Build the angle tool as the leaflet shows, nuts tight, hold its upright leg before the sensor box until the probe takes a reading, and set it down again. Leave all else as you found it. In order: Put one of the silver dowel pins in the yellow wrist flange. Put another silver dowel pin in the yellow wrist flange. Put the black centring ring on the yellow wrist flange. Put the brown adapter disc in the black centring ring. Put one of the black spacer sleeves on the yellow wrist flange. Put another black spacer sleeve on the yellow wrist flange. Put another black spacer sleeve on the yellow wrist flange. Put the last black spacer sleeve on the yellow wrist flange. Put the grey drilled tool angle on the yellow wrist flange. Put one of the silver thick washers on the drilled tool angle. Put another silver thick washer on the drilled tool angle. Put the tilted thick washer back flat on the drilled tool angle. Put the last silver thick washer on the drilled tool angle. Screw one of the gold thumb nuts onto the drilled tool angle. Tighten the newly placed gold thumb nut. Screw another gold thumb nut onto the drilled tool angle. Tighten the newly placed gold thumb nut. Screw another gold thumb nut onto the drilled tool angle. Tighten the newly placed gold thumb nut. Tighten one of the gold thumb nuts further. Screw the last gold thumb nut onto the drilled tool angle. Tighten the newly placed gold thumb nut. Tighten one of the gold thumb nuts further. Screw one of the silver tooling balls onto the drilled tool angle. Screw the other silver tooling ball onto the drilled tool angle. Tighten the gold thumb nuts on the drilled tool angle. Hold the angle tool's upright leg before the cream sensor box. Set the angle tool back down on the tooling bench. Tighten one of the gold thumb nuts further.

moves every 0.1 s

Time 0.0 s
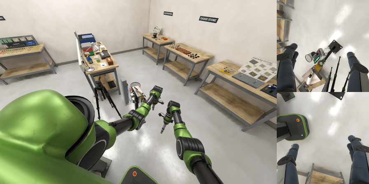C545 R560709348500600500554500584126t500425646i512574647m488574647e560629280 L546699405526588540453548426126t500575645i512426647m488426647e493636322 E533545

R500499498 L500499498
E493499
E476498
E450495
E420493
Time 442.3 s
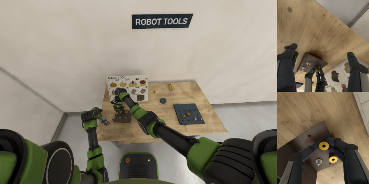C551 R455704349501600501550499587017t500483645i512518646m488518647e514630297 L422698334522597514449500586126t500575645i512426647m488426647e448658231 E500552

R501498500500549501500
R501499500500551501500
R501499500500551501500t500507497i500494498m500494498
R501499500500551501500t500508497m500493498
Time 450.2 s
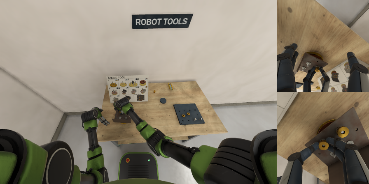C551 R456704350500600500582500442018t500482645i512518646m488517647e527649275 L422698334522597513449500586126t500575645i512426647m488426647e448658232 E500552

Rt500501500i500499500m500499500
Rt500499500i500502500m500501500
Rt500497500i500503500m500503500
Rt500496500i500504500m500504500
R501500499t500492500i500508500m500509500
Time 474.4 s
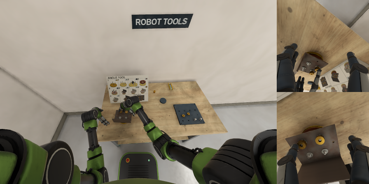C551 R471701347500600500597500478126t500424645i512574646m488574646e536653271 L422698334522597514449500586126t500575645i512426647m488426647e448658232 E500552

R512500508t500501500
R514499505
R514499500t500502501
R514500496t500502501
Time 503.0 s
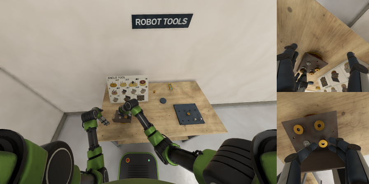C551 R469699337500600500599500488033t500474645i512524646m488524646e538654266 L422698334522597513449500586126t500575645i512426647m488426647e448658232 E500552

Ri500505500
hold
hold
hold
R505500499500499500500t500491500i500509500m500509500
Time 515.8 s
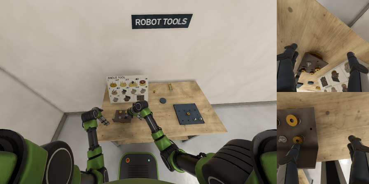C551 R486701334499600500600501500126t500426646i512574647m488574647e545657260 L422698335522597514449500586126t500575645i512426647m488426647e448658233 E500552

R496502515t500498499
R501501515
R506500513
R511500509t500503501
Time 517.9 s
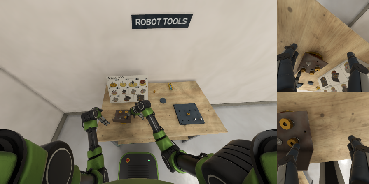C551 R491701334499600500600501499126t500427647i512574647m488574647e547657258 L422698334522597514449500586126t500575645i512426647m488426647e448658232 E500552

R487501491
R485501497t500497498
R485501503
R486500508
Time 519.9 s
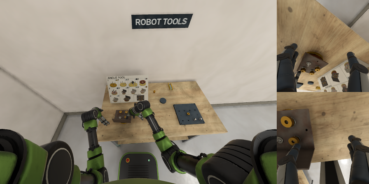C551 R489701333499600500600501499126t500429647i512574647m488574647e547657258 L422698335522597514449500586126t500575645i512426647m488426647e448658232 E500552

R484501498t500498499
R486502504t500497499
R488502508t500496499
R492501512t500496499
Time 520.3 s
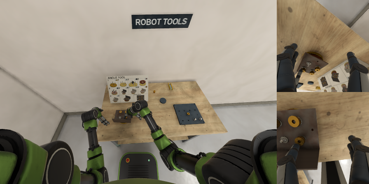C551 R485701335499600500600501500126t500425646i512574647m488574647e545657260 L422698335522597514449500586126t500575645i512426647m488426647e448658232 E500552

R496501514
R501500514
R507500513
R512500509
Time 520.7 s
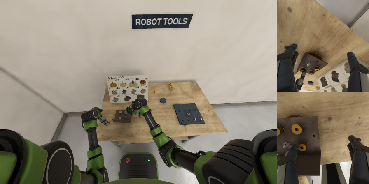C551 R485701339500600500600500500126t500422645i512574647m488574647e544656263 L422698334522597513449500586126t500575645i512426647m488426647e448658232 E500552

R515499506t500502501
R516500500t500503501
R516501495t500504502
R514501490t500505502
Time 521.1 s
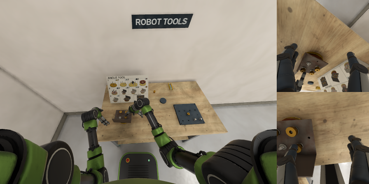C551 R490701339500600500600500500126t500422644i512574647m488574647e545656263 L422698334522597514449500586126t500575645i512426647m488426647e448658232 E500552

R511501486
R506500484t500505502
R501501483t500505502
R495501484
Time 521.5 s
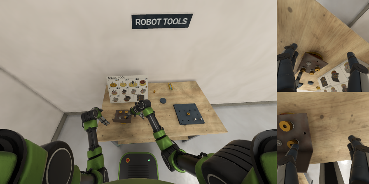C551 R492701336499600500600501499126t500425645i512574647m488574647e547657259 L422698334522597513449500586126t500575645i512426647m488426647e448658232 E500552

R490501487
R487501491
R484502494
R484502499t500498499
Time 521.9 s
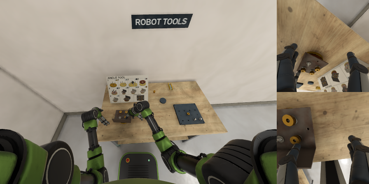C551 R488701333499600500600501499126t500429647i512574647m488574647e547657258 L422698335522597514449500586126t500575645i512426647m488426647e448658232 E500552

R485501504t500497499
R488501510
R493500514t500497499
R499500516t500498499
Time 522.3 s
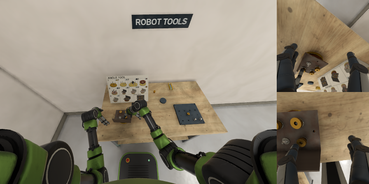C551 R484701336500600500600500500126t500424645i512574647m488574647e545657261 L422698335522597513449500586126t500575645i512426647m488426647e448658232 E500552

R505499515
R510500512
R513500508
R515499504t500502501
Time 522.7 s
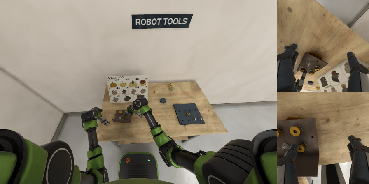C551 R487701340500600500600500500126t500422644i512574647m488574647e544656263 L422698334522597513449500586126t500575645i512426647m488426647e448658232 E500552

R515499499t500503501
R514499494
R512500490t500504502
R508500489
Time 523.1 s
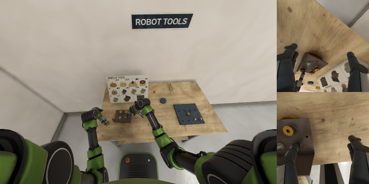C551 R491701338500600500600500500126t500424645i512574647m488574647e546657261 L422698334522597513449500586126t500575645i512426647m488426647e448658232 E500552

R503500489
hold
hold
hold
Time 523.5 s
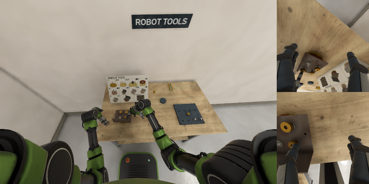C551 R491701337500600500600500499126t500426646i512574647m488574647e547657259 L422698334522597513449500586126t500575645i512426647m488426647e448658232 E500552

Rt500501500
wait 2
R501500496
R500500494t500500501
R498500491t500499500
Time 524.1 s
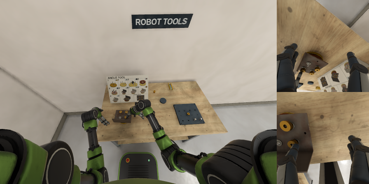C551 R491701336500600500600500499126t500426646i512574647m488574647e547657259 L422698334522597513449500586126t500575645i512426647m488426647e448658232 E500552

R495501489
R491502489
R488502491
R486502497
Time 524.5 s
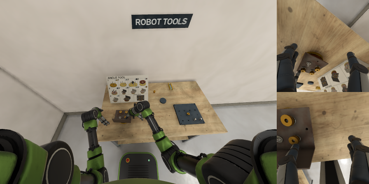C551 R489701333500600500600500500126t500426646i512574647m488574647e547657257 L422698335522597514449500586126t500575645i512426647m488426647e448658232 E500552

R486501502
R487500508
R490500512t500499499
R495500516
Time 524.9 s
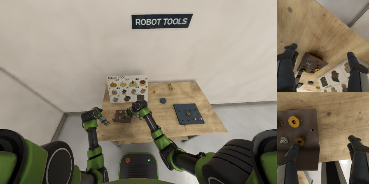C551 R485701335500600500600500500126t500424645i512574647m488574647e545657260 L422698335522597514449500586126t500575645i512426647m488426647e448658232 E500552

R501500516
R506499514
R510500510t500502501
R513499506t500503502
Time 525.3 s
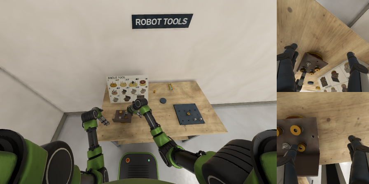C551 R486701339500600500600500500126t500422644i512574647m488574647e544656263 L422698334522597513449500586126t500575645i512426647m488426647e448658232 E500552

R515499503
R515499498t500504502
R514499493t500504502
R511500488t500504502
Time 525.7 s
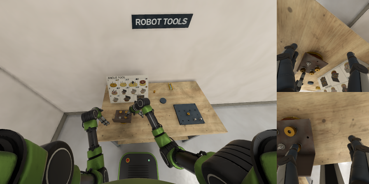C551 R491701339500600500600500500126t500424645i512574647m488574647e545656262 L422698334522597513449500586126t500575645i512426647m488426647e448658232 E500552

R507499485t500504501
R502500484
R497501485
R492501488
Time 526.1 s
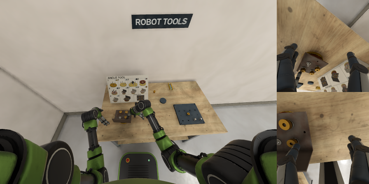C551 R491701335500600500600500500126t500428646i512574647m488574647e547657258 L422698334522597514449500586126t500575645i512426647m488426647e448658232 E500552

R488500491t500499500
R486500494t500498500
R484501498t500496499
R485500503t500496498
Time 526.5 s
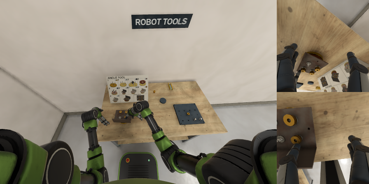C551 R487701333500600500600500500126t500428647i512574647m488574647e546657258 L422698335522597514449500586126t500575645i512426647m488426647e448658232 E500552

R487500508t500496498
R492501512t500496499
R497500515t500498499
R503500514
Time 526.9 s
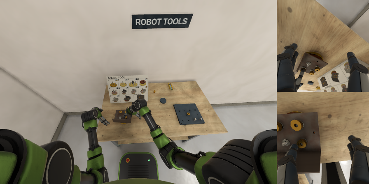C551 R485701337500600500600500500126t500423645i512574647m488574647e544656261 L422698335522597513449500586126t500575645i512426647m488426647e448658232 E500552

R507499513t500501500
R512499509
R514498506t500502501
R516499501
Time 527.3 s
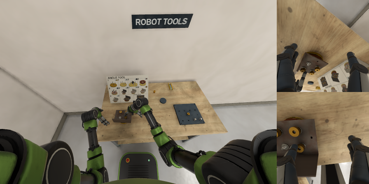C551 R488701340500600500600500500126t500423644i512574647m488574647e544656264 L422698334522597514449500586126t500575645i512426647m488426647e448658232 E500552

R515499495t500503502
R513500490
R510500486
R505501484t500502501
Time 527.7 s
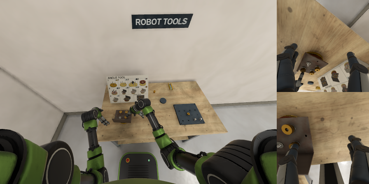C551 R492701337500600500600500500126t500424646i512574647m488574647e546657261 L422698334522597513449500586126t500575645i512426647m488426647e448658232 E500552

R500501484
R495501485
R491501488t500502500
R487501492
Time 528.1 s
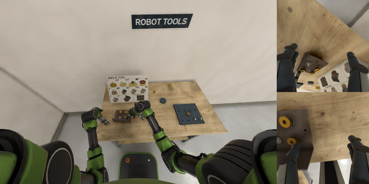C551 R490701333500600500600500500126t500427647i512574647m488574647e547657257 L422698335522597514449500586126t500575645i512426647m488426647e448658232 E500552

R485501496t500500499
R485501501t500498499
R487502506
R490501511t500497499
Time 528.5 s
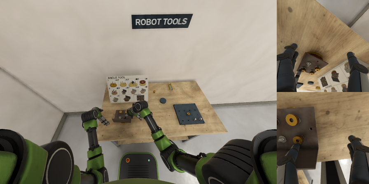C551 R486701334500600500600500500126t500426646i512574647m488574647e546657259 L422698335522597514449500586126t500575645i512426647m488426647e448658232 E500552

R493500514
R498500516t500499500
R503500515
R509500512
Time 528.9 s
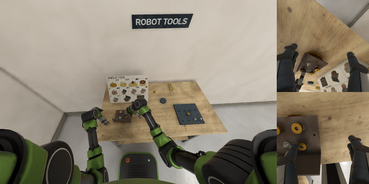C551 R485701338500600500600500500126t500422644i512574647m488574647e544656263 L422698334522597513449500586126t500575645i512426647m488426647e448658232 E500552

R513499508t500502501
R517499504t500503502
R518500499t500504502
R516500494
